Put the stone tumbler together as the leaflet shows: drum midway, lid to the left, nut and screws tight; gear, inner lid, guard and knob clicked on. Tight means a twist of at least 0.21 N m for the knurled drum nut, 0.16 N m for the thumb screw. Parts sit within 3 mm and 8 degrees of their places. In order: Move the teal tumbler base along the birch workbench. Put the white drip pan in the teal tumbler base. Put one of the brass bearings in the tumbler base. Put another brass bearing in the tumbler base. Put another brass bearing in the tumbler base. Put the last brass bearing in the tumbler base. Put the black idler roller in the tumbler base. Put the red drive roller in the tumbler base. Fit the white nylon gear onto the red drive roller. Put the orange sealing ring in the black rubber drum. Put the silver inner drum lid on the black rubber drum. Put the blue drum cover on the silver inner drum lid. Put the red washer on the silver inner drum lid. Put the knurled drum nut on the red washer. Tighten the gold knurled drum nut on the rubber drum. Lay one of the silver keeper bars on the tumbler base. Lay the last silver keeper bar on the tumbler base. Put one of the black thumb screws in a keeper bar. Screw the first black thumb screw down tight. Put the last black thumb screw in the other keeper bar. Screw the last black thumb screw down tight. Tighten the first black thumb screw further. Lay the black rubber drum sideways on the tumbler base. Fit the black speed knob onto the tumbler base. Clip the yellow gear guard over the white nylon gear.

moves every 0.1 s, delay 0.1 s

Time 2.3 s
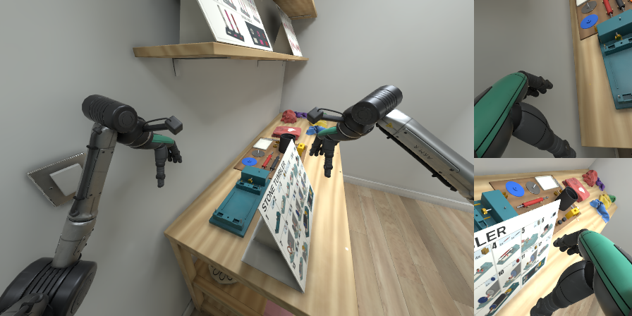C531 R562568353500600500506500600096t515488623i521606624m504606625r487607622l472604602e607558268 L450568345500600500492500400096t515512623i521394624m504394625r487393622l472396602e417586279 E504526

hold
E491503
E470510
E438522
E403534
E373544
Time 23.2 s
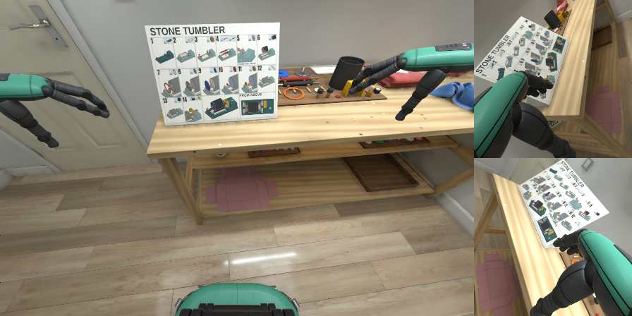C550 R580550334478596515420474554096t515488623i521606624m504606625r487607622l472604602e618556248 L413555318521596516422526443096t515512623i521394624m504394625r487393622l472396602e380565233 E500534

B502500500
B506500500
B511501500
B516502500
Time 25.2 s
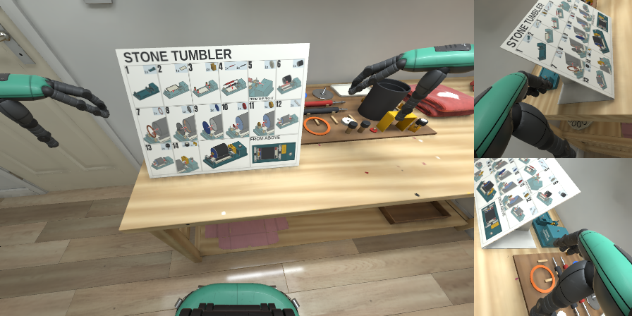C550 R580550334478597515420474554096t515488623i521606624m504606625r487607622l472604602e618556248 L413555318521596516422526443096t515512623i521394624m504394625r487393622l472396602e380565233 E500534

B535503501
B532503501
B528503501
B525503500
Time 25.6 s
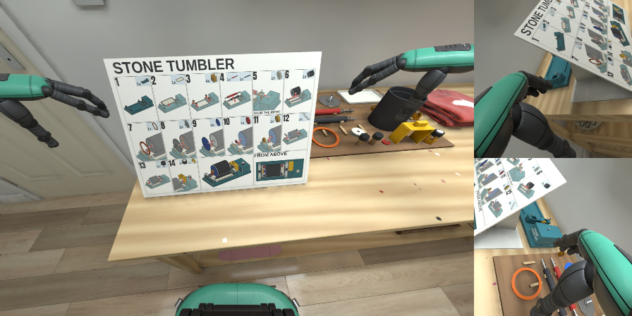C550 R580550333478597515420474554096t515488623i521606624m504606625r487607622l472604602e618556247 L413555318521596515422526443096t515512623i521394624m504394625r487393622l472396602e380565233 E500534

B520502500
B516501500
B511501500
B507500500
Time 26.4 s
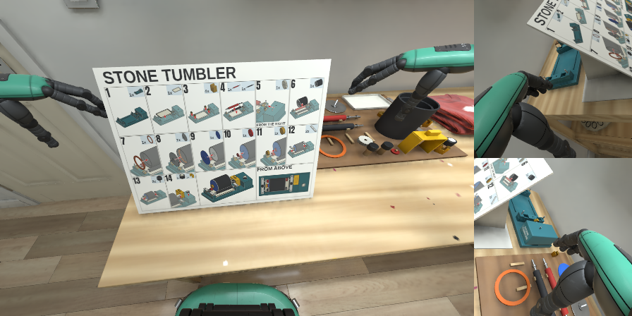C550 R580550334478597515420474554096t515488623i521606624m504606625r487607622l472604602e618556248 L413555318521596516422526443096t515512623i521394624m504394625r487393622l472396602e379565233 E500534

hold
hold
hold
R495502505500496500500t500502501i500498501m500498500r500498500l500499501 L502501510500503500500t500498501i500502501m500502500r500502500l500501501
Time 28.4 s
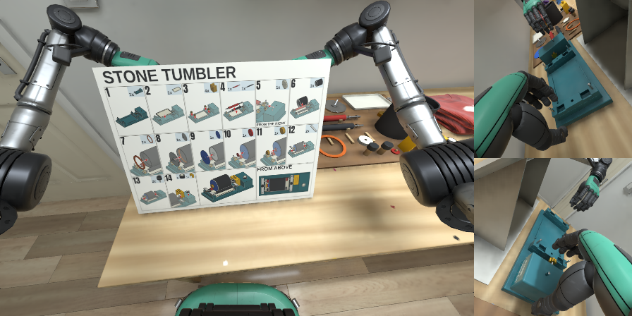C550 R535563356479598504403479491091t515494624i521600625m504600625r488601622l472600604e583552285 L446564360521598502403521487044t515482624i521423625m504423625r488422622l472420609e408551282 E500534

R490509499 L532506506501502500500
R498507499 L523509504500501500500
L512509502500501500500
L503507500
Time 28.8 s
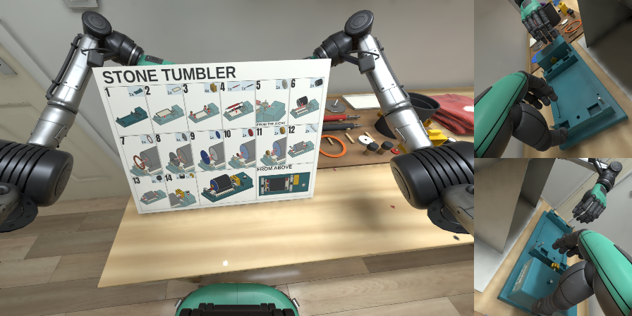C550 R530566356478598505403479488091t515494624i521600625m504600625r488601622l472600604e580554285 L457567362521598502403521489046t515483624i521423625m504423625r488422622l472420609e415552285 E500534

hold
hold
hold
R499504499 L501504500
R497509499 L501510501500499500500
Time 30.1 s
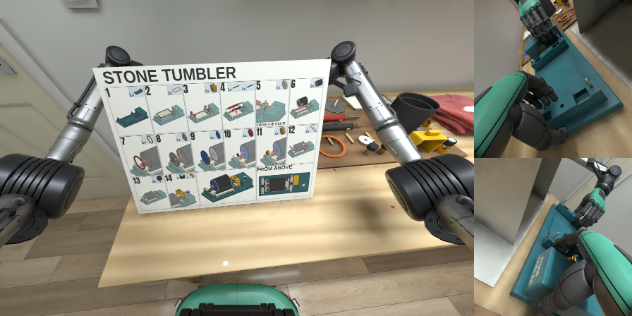C550 R529580355478598503403479487087t515496624i521598626m504598625r488599622l472591607e581560283 L458583363521598502403521489043t515482624i521425625m504424625r488424622l472421609e416559283 E500534

Rt500506500i500496500m500495500r500495500l500497501 Lt500496500i500505500m500505500r500505500l500504500
Rt500501500i500495500m500495500r500495500 L500500500t500497500i500505500m500505500r500505500l500504500
Rm500495500r500495500 Lt500497500i500505500m500505500r500505500l500504500
Ri500496500m500495500r500495500 Lt499497500i500505500m500505500r500505500l500505500
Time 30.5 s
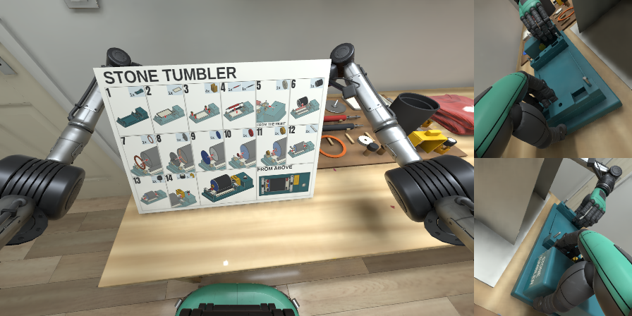C550 R529580355478598504403479487077t516500624i521591625m504592625r488593622l472587609e581560283 L458583363521598502403521489031t516477624i521431625m504431625r488430622l472427609e416559283 E500534

Ri500495500m500495500r500495500 Lt499497500i500505500m500505500r500505500l500505500
Rm500495500r500495500 Lt500497500i500503500m500505500r500505500l500505500
Ri500495500m500495500r500495500 Lt500496500i500500499m500499500r500500499l500505500
Ri500495500m500495500r500495500 Lt500496500r500499499l500506500
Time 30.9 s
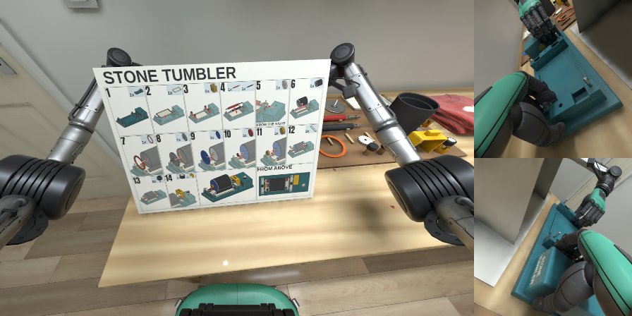C550 R529580355478598504403479487072t516500624i521586625m504586625r488587622l472587609e581560283 L458583363521598502403521489024t515474624i521435626m504435626r488435622l472432609e416559283 E500534

R500499500i500495500m499500500r500495500 L499499500t500496500i500499500l500506500
R501498500t500512501m500498500r500499500 L499497500t500501500m500501499l500501500
R501496500t501532499i500488499m500494499r500497500 L500495500t501484495i500509498m500506498r500502500l501501499
R501493500t503549492i500479497m500488498r500495500l500497501 L500493500t504468486i499518494m500511496r500504499
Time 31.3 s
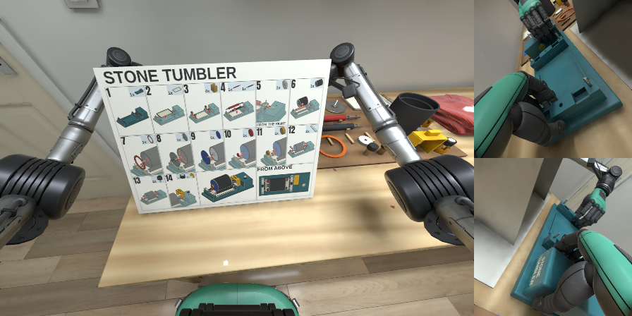C550 R529580355479598503403479487068t515501624i521583626m504584625r488584622l473586609e581559283 L458583363521598502403521489023t515471624i521433626m504433625r487433621l472437610e416558283 E500534

R500489500t503551489i499475496m500486497r500493499l500495501 L500490499t506458478i499524491m500514495r501506498l500502499
R500485499t503551488i499474495m500485497l500495501 L500486499r501507498
R500483499r500493499l500496501 L500484498t506459478i499524490m501515494l500501500
R500484498 L500486498i499525490l500501500
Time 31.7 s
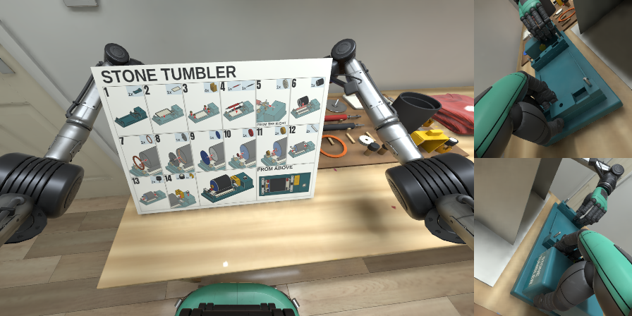C550 R529578354479598503403480487065t516503625i521583625m504583625r487584622l472586609e581558282 L458581363520598502403520489018t515468623i521435625m503434626r488433621l473439608e416557282 E500534

Rm501486497r501493499 L500488497
R500487497
L500493498
R500490498502501500500
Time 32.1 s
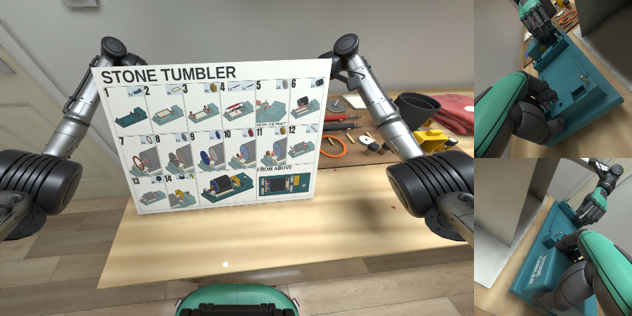C550 R529576355479598502403479487065t517503625i521582625m504583626r488584622l472584610e581557283 L458578363520598501403520489018t517468623i523435625m504435626r488434622l473439608e416556283 E500534

Rt500551488l501500500
hold
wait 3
R500493496t499551488l499500500 L500494496
R500492495 L500494495
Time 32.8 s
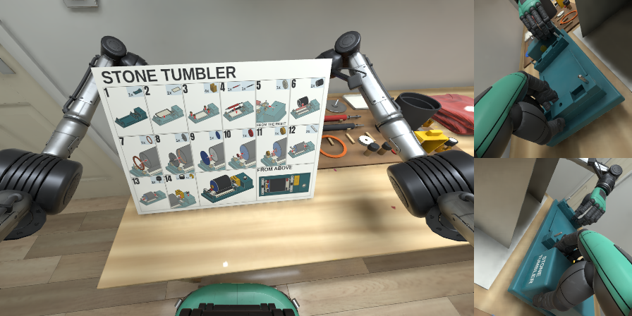C550 R529575355479598503403479488065t517503625i521582625m504583626r488584622l473584610e581557283 L458578363520598502403520489018t517468624i524436625m504435626r488434622l473439608e416556283 E500534

hold
Lt503459478m500515493r500507498
hold
R500493498
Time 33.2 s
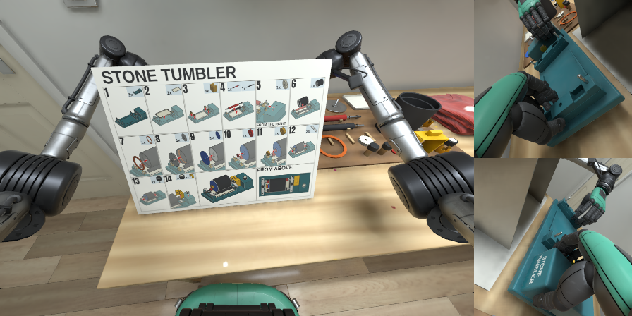C550 R529575354479598503403479488065t517503625i521582625m504583626r488584622l472584610e581558282 L458577362520598502403520489018t517469624i524436625m504435626r488434622l473439608e416557283 E500534

Rt498551488
R500495498 L500497498
R500498498 L500499498
R500501498 L500502498e496501498
R500502498 L500503498e496501497
R500503498 L500504498
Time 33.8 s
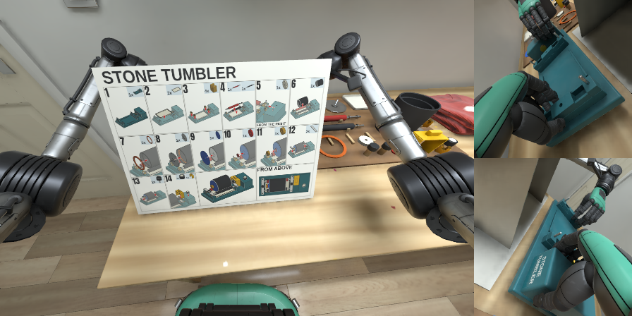C550 R529576354479598504403480488065t516503625i521582625m504583626r488584621l472584610e581558282 L458579362520598502403520489018t517469624i524436625m504436626r488434621l473439608e415557282 E500534

R501504499 L500503498
R501504500 L500503499
R501507500t498539494i500481497m500489498r500494500l500499500 L500503500t501467486i497518493m501511495r501505499
Rt499514500i500494499m500496499r500498500l500499500 L500502500t500488497i498506498m500504499r500502500
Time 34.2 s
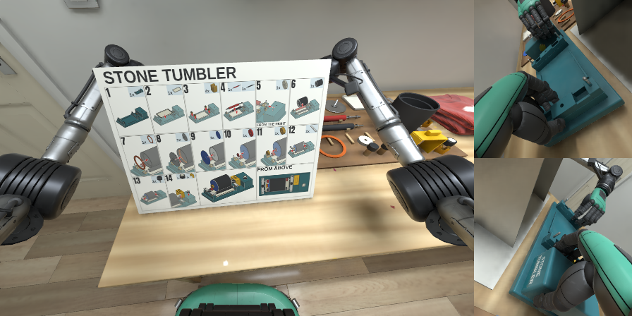C550 R529578354480598505403480487065t516503625i521582625m504583626r488584621l472585610e582560282 L458582363521598502403521489018t517469624i524436625m504436625r488435621l473439608e415558282 E500534

Rt501500500i500501500m500501500r500501500l500499500 Lt500501500i500499500m500499500r500499500l500499500
R501499501499500501500t501499500i499502500m500502500r500502500l500500501 Lm500498500r500498500l500498500
Rt500499500i499502500m500502500r500502500l500500501 Lt500501499i501498500m500498500r500498500l500497500
Rt500499500i500502500m500502500r500503500 Lt500501500i501498500m500498500r500497500l500497500
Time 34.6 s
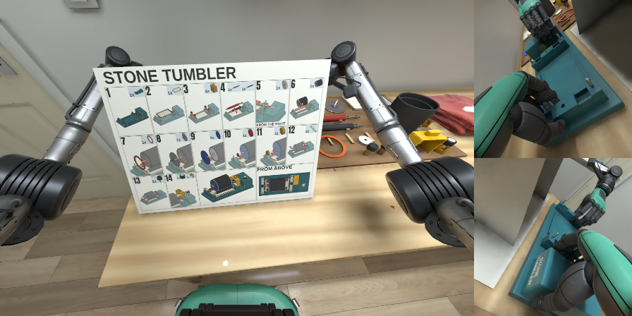C550 R529579355479598505403479487070t517500624i521584625m504585626r488585621l473586610e581560282 L458582363521598502403521489022t517472624i523435626m504434626r488433622l473439608e415558282 E500534

Rt499496500i500507500m500507500r500507500l500506498 Lt500506500i500495500m500495500r500495500l500493500
Rt499494500i500511500m500511500r500510500l500508497 L500499499500500501500t499511500i499490500m500490500r500490500l500487501
R500500499t499497500l500510496 Lt499511500i498490500m500491500r500490500l500486501
Rt499501500r499504500 Lt499506500i498494500r500495500
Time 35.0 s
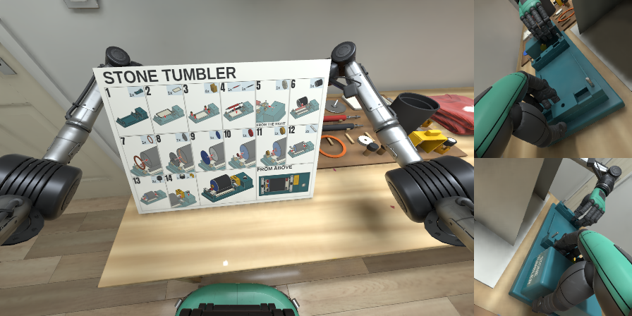C550 R529579355478598504403479487085t516494624i521594626m504594626r488595622l473593608e581560282 L458582363520598502403520489039t516480624i523426626m504426626r488425622l473427609e415558282 E500534

Rt500503500l500503499
hold
Rt500501500
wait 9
R500500501 L500500501
hold
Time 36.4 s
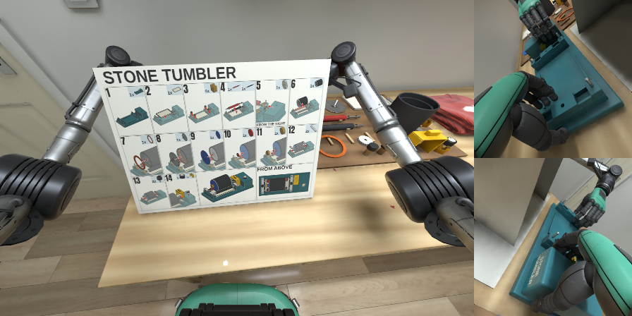C550 R529579355479598504403479487084t515497624i521596625m504596626r487597622l473597606e581560282 L458582363520598502403520489046t515484624i521423626m504423626r488422622l473421610e415558282 E500534

R500500501 L500500501
hold
hold
hold
R501493500 L500500501500500501500t500499501i500501500m500501500r500501500
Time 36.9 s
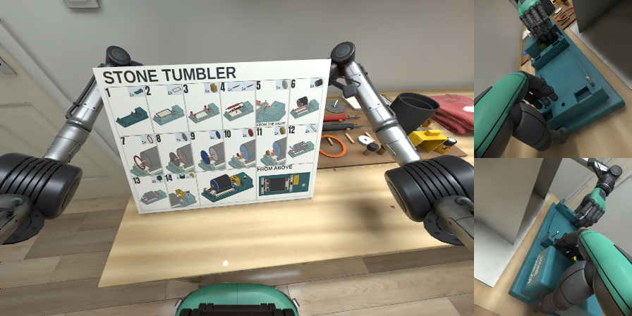C550 R529580355479598504403479487084t515497624i521596625m504596626r487597622l473597606e581560283 L458582363520598502403520489046t515484624i521423626m504423626r488422622l473421610e415558283 E500534

R501486501 L500501502500500503500
R500479506498500499500 L500501503500500504500t500499500
R500476511496500498500 L501502502499500503500
R499478514495500497500
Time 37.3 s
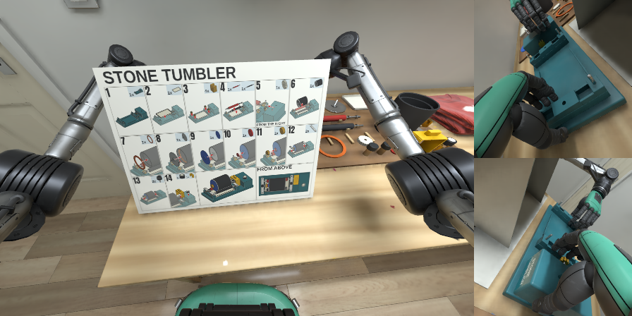C550 R529574357479598502403480488084t515497624i521596625m504596626r487597622l473597606e580557284 L458583364516599502402516489044t515483625i521423626m504424626r488423622l473421610e416557284 E500534

R500484512496500497500 L500500501500500501500
R500492507
hold
hold
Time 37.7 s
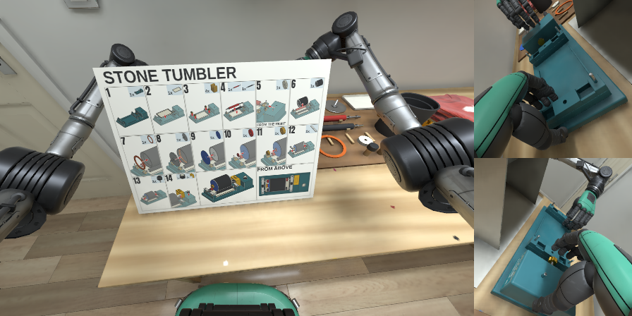C550 R530569361482598497402482488084t515497624i521596625m504596626r487597622l473597606e574546290 L458583364515599502402515489044t515483624i521424626m504424626r488423622l473421610e417556284 E500534

R500499500
hold
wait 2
Rt500498500i501503500m500502500r500493500l500499501
Rt500494500i502506500m501505500r501466492l502480504
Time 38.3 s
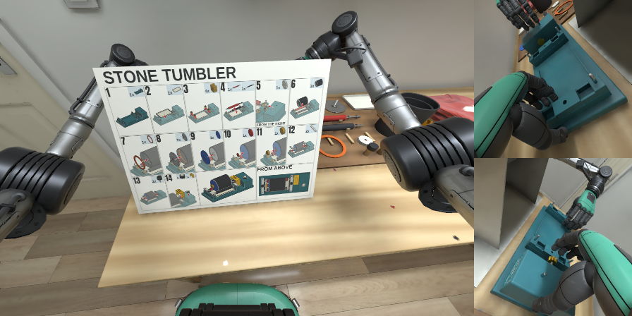C550 R530569361482598498402482488086t515497624i521597625m504597626r487595622l473597606e573546290 L458583364515599502402515489044t515483624i521423626m504424626r488423622l473421610e417556284 E500534

Rt500492499i502507500m502508500r502448469l505452493
Rt500494499i502506499m502508500r502457452l506445467
Rt500497499r501479459l504467452
Rr501496478
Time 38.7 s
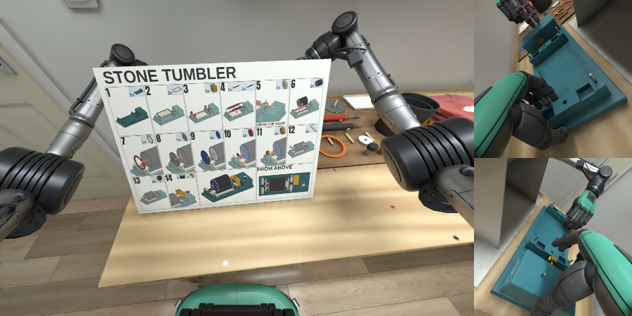C550 R530569361482598498402482488096t515489623i524605625m506606626r489541581l479539586e574546290 L458583364515599502402515489044t515483624i521424626m504424626r488423622l473421610e417556284 E500534

Rl500502487
Rr501501496l501500498
Rt500508501i500495501m500495499l500501497 L500500499
R500500500
R500501499i500493501m500496500l500501498 L500501499
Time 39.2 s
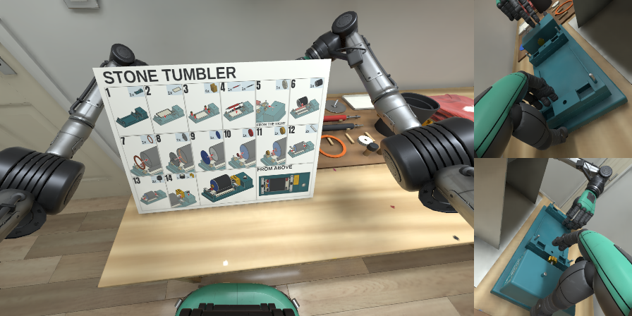C550 R530569361482598498402482488096t515490624i524604625m506605626r490540567l479538561e573546290 L458583364515599502402515489044t515483624i521424626m504424626r488423622l473421610e417556284 E500534

R500502499i500499500
R500502499t500507501i500497500m500496500r500500499
R500502500t499500500m500498500r499500500 L500500500
R500503500t500499500m500497500
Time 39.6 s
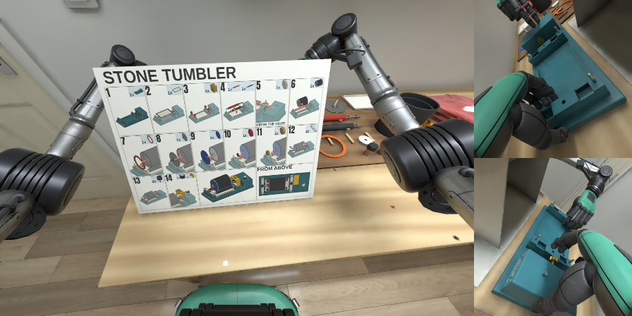C550 R530569360482598498402482488087t515498624i524599625m506600625r490540566l479539559e574547289 L458584364515599502402515489044t515483624i521423626m504424626r488423622l473421610e417556284 E500534

R499505500499500499500t500497500
R499510499
R500517499500500500500
R501522500
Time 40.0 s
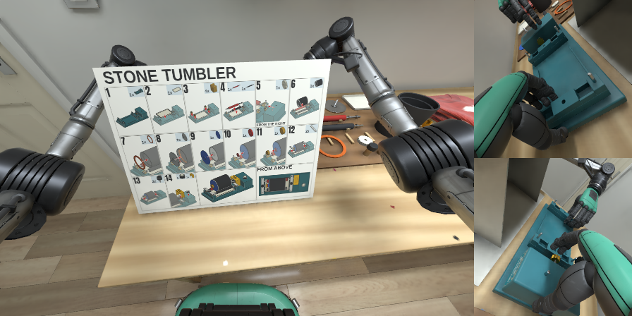C550 R529572360483599497402483488086t515496625i524597625m506598625r490540566l479539559e573548289 L458584364515599502402515489044t515483624i521424626m504424626r488423622l473421610e417556284 E500534

R500521500
R499516500
R500511499
R500505500t500504500i500495500m500495500 Lt500495500i500506500m500506500r500505500l500503500
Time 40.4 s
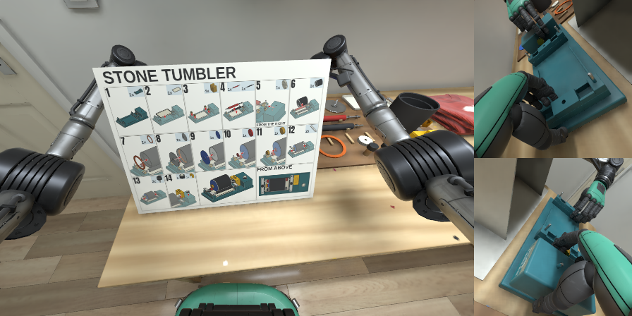C550 R529581360483598497402482488086t515496625i524597625m506597625r490540566l479539559e573552288 L458584364515599502402515489044t515483624i521424626m504424626r488423622l473421610e417556284 E500534

R500502500
R500501500t500504500i500495500m500495500 L500500500i500506500m500506500r500505500l500503500
Rt500503500i500495500m500495500 Lt500496500i500506500m500506500r500505500l500504500
Rt500503500i500495500m500495500 Lt500496500i500506500m500506500r500505500
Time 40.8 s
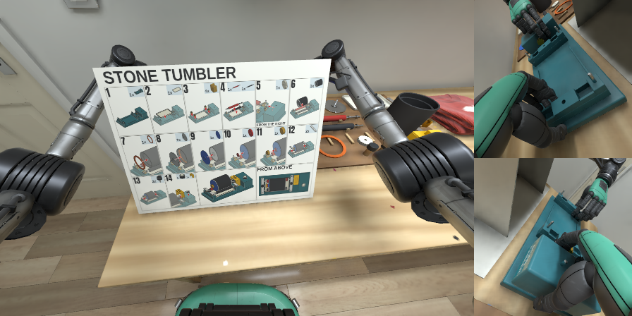C550 R529582360483598497402482488076t515501625i524591625m506592625r490540566l479539559e573552288 L458584364515599502402515489033t515478624i521430626m504430626r488428622l473424609e417556284 E500534

Rt500503500i500501500m500495500 Lt499496500i500506500m500506500r500505500l500504500
Rt500503500i500502500m500495500 Lt499496500i500506500m500503500r500505500l500504500
Rt500503500m500499500 L500500499t500495500i500501499m500501499r500505500l500504500
Rt500507500i500494500m500496499 Lt500495500m500500499r500505500l500505500
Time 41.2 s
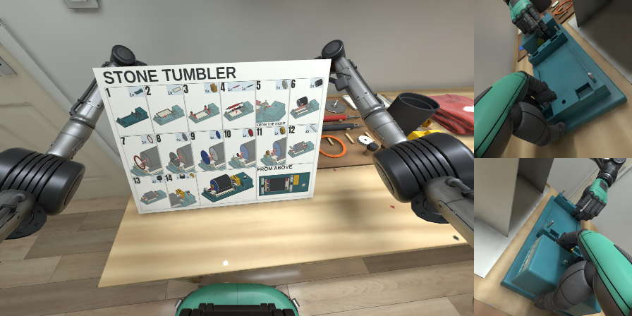C550 R529582360483598497402482488071t515504625i524591625m506588625r490540566l479539559e573552288 L458584364515599502402515489024t515474625i522435626m504435626r488434622l473429610e417556284 E500534

Rt501526498i499484500m500486498r500500497l500500498 Lt500499499i499503499m500502499r500501500l499506500
Rt503543492i498476498m499477495l501500497 Lt502483495i499513497m501507498r500504499l499510500
Rt504548489i498476498m499475494r500500497 Lt504467486i499522493m501512496r500507498
Rt504550487i498475497m499474493r500500497l501501497 Lt506457477i499527488m501514494r501509497
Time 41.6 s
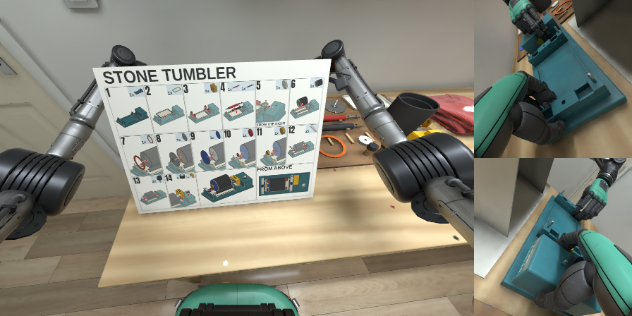C550 R529582360483598497402483488065t515506625i524587625m506586625r490540564l479539558e573552288 L458584364515599502402515489020t515471624i521436626m504435625r487435622l472437610e417557284 E500534

R500498500 L499498500t506458478
R500496500r500500497l500500498 L500496500i499527488m500514494r501509497
R500493500r500501497l500500498 L500494500500499499500
R500490500 L500490500
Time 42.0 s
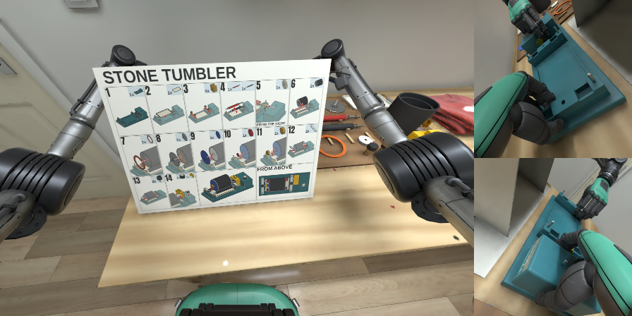C550 R529582360484599497402484488065t515507625i523586625m506586625r490540561l479540555e573552288 L458584364515599501402515489018t515469624i520437625m504436625r488436622l472441610e417556284 E500534

R500486499r500501497l500501498 L499486500
R500483499 L499483499
R501481498 L500485498
R500483497r500501499l500501499 L499485497
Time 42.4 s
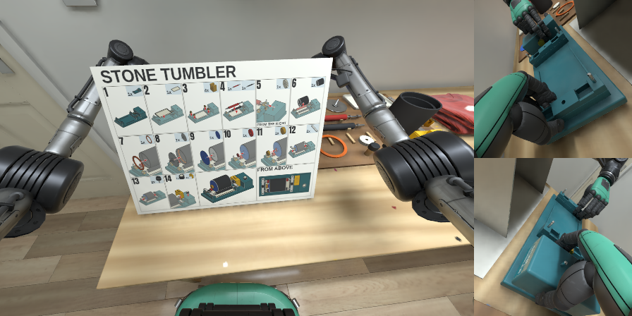C550 R529580360484599496402483489064t515506625i523586625m506586625r490541557l478541552e573551287 L458581364515599501402515489018t515469624i521437626m504436626r487436622l472441610e417555283 E500534

R501482497 L499488498
hold
Rr500502499
hold
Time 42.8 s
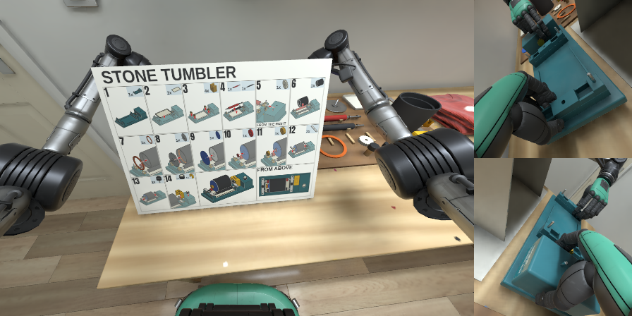C550 R529577360483599497402483488065t515506625i523586625m506586625r490542556l478542551e573550288 L458579364515599501402515489018t515469624i521437626m504436626r487436622l472441610e417554284 E500534

R500489498 L499493498
R500485497 L499489497
R500480497 L499484496
R501473495 L499476496
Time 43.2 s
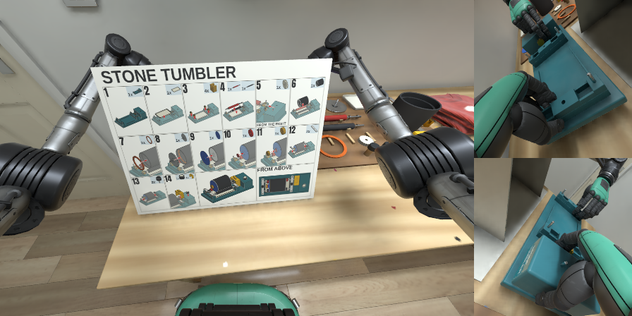C550 R529576360484599496402483489064t515506625i523586625m506586625r490543556l478542551e573550288 L458578363515599501402515489018t515469624i521437626m504436626r487436622l472441610e417554284 E500534

R501466494 L499470495
R501460493 L500464494
R501456492 L500461492
R501454492e505483501 L500458492
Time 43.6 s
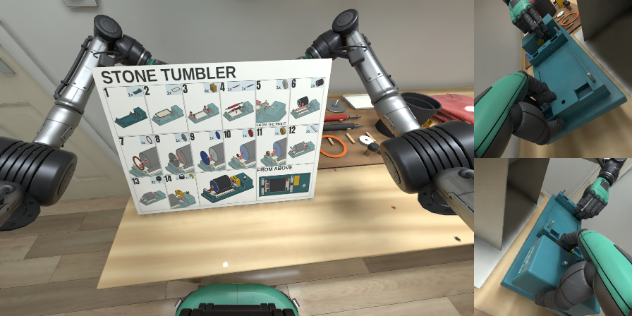C550 R529567359484599496402484489064t514506625i523586625m506586625r490543556l478542551e574547288 L458568362515599501402515489018t515469624i521437626m504436626r487436622l472441610e416551285 E500534

R501454491e504482501 L500458492
R501456491e502482501 L500458492
R501455492e500481501 L500458492
R501455492e498481501 L500458491t505459478r501510496
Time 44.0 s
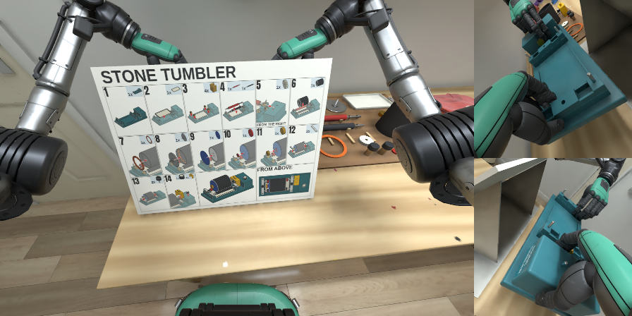C550 R530550356484599497402484489064t515506625i523586625m506586625r490543556l478542551e575539289 L458552360515599501402515489018t515469624i521437626m504436626r487436622l472441610e416544286 E500534

R501455491e497481501 L500459491
R501456491e497479500 L499459492
R501457491e497478499 L500460492
R501462492e496475500 L500464492
